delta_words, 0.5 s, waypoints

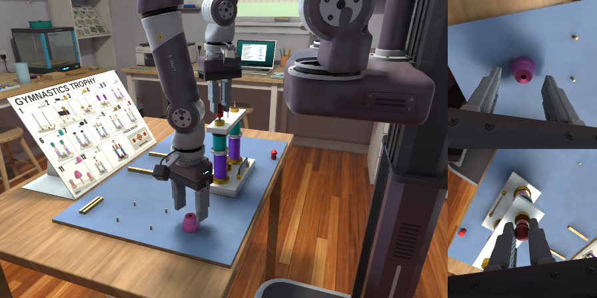R -11 228 782, 0 100 1, -90 0 -43, 21. L -74 410 605, 0 100 0, -77 -1 64, 58. Base. Camera 471, 0 40 92, 100 0 0

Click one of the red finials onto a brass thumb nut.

R down 7 close 21 L away 1 B500500500
